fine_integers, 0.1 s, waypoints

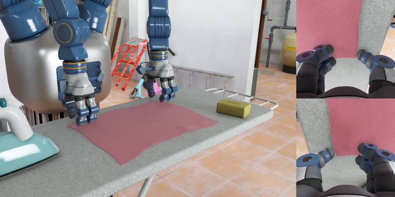R 466 -169 916, 3 0 -100, 100 3 3, 43, tips 0 -33 116, 15 32 117, -15 32 117. L 460 136 916, 3 0 -100, -100 -3 -3, 42, tips 0 33 116, 15 -32 117, -15 -32 117. Camera 1160 -532 1204, -71 63 -30, 66 75 1
46618,-16937,91624,21695,22442,305,4292,0,-3345,11555,1530,3208,11741,-1531,3208,11741,46046,13577,91566,-22425,21665,-296,4218,0,3321,11592,1522,-3156,11711,-1518,-3157,11712

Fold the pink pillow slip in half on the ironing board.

46645,-16947,89489,21573,22542,365,4350,0,-3371,11561,1530,3258,11738,-1531,3258,11737,45948,13653,89416,-22421,21656,-304,4325,0,3376,11550,1522,-3245,11694,-1518,-3246,11694
